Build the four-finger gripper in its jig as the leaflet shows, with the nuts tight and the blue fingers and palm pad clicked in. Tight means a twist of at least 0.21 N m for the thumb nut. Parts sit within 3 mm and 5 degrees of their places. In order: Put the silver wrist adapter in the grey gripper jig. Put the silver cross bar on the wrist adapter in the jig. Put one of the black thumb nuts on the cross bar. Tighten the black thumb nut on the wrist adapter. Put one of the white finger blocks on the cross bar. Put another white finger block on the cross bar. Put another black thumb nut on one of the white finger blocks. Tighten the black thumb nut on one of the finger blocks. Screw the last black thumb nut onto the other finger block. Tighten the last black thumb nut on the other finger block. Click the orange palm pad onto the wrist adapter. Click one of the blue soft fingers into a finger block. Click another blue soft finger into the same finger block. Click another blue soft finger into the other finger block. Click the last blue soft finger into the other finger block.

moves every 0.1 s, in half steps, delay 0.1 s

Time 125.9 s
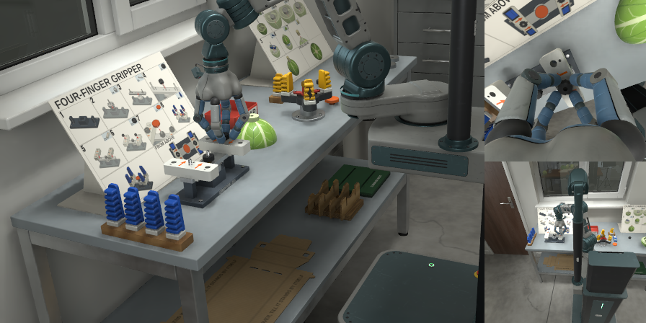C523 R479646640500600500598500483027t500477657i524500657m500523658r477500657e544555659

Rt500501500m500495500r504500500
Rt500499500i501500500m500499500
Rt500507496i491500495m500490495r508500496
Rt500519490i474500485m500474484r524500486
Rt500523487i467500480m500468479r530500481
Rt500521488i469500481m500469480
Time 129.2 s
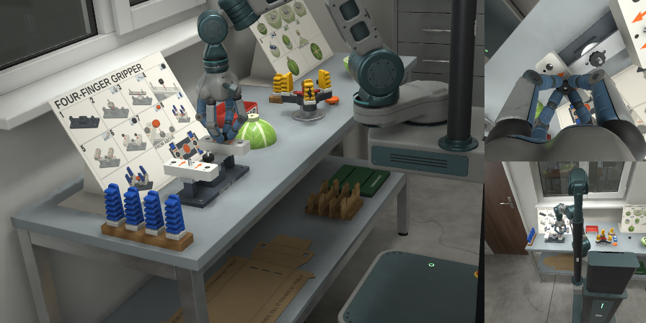C523 R479647640500600500412500548020t500481656i520500657m500520657r481500656e546555646

R502498501500612500500
R502498501500612500500
R502496501499614502500e506504484
R502496501499614502500
R503498500500612500500
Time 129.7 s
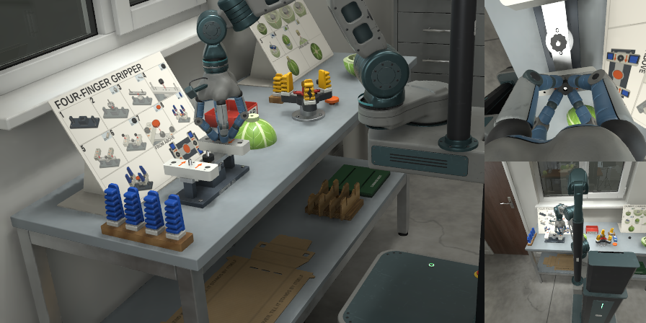C523 R479647640500600500498500600020t500481656i520500657m500520657r481500656e547556643

R500498500500612500500
R500496500500606500500t500521488i468499479m501467478r531499479
R500496500500566500500t500507496i488500494m500488494r511500494
R500498500500524500500t500499500i501500500m500501500r499500500
Rt500497500i503500500m500503500r497500500
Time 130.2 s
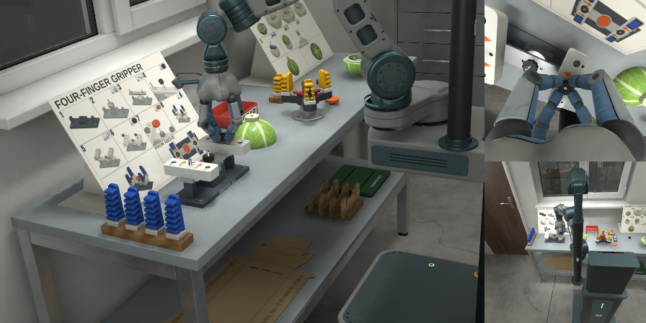C523 R479647640500600500578500563021t500480657i520500657m500520657r480500656e547557641

Rt500496500i504500500m500504500r496500500
hold
Rm500503500
Rt500498500i501500500r498500500
R502500501500492500500i501500501m500502500
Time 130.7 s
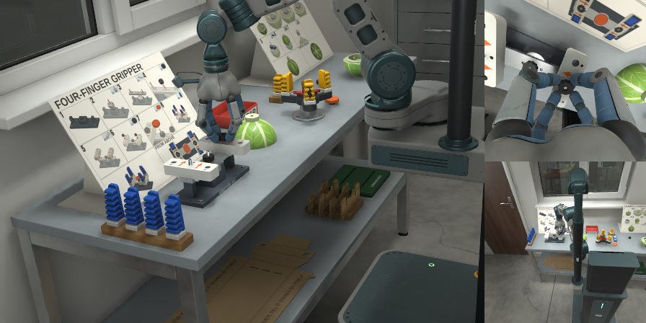C523 R479646640500600500579500562031t500475657i525500657m500525657r475500657e547557641

R502500501500454500500t500498501r498500501
R500500500500412500500i501500500
R500500500500392500500i501500500
R500498500500388500500
R500498500500386500500
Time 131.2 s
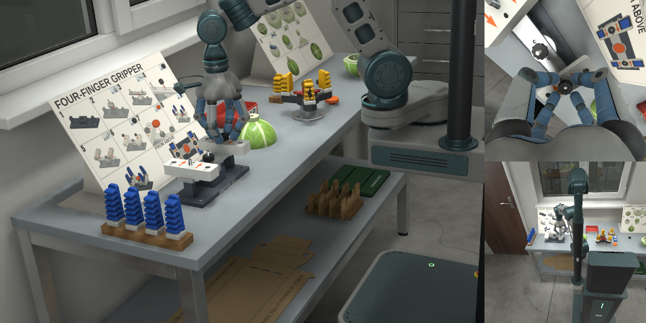C523 R479646640500600500526500597035t500473658i526500657m500527657r473500658e547557642

R500500500500386500500
R500500500500388500500e499500504
R500500500500388500500
R500500500500386500500
R500500503500386500500
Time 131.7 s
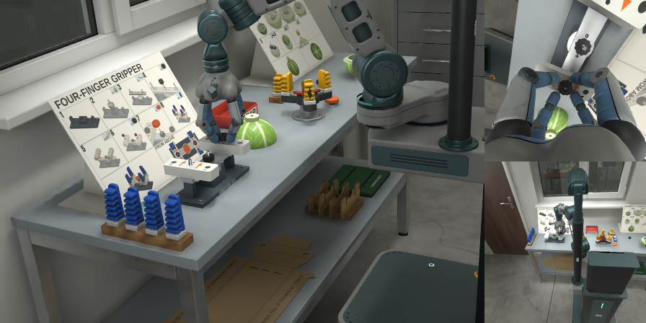C523 R479646640500600500429500570035t500473658i527500657m500527657r473500658e547556644

R500500500500388500500
R500500500500388500500
R500498500500388500500
R500498500500388500500
R500500500500386500500
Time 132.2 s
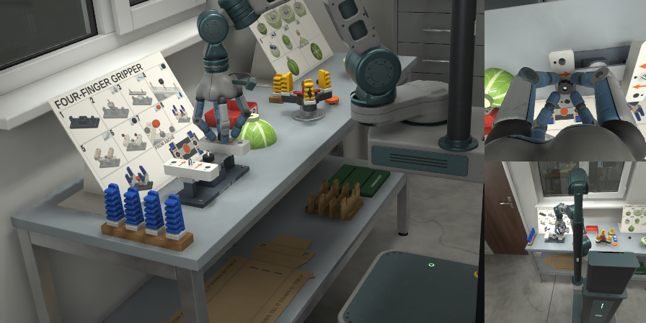C523 R479646640500600500404500474035t500473658i527500657m500527657r473500658e546555648

R500502500500386500500e498500509
R502500501500388500500
R501498498502388501500
R499500502502388501500
R499500502501388498500
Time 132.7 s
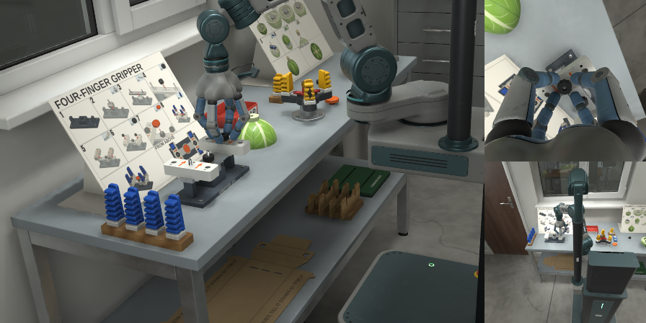C523 R479646640500600500465500406035t500473658i527500657m500527657r473500658e546554651

R500500500501388498500
R502500501500388500500
R502500501499386502500
R500500500500386500500e498498511
R500500500500388500500
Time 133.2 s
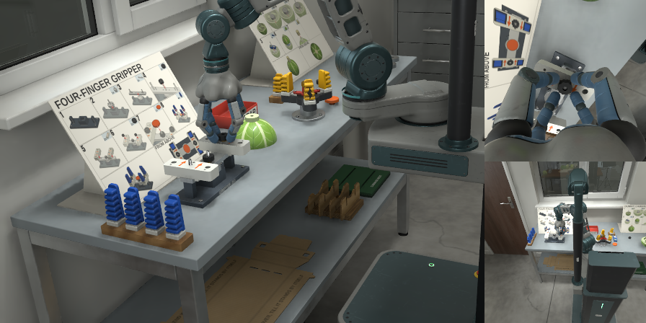C523 R479646641500600500572500430035t500473658i527500657m500527657r473500658e545554656

R500498500500396500500t500505500i495500500m500495500r505500500
R500498503500434500500
R500500500500476500500t500506500i495500500m500495500r505500500
Rt500506500i495500500m500495500r505500500
Rt500500499i499500500m500499500r505500500
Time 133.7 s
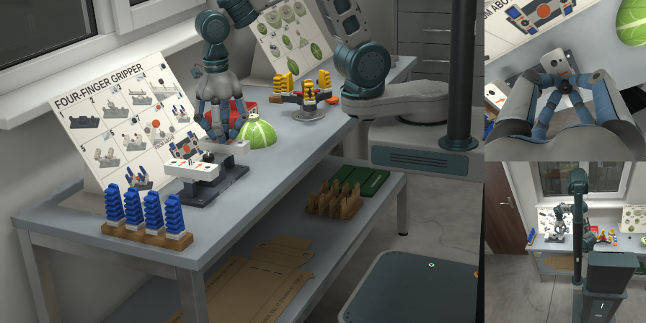C523 R479646640500600500599500484025t500478658i522500658m500522658r478500658e544554659

Rt500503499i498500499m500498499r502500499
Rt500514493i482500490m500481490r518500490
Rt500524487i466500479m500466479r532500479
Rt500530480i458500468m500458468r541500468
Rt500529481i459500469r540500470
Rm500459469
Rt500528482
Ri459500469
R502498501500506500500
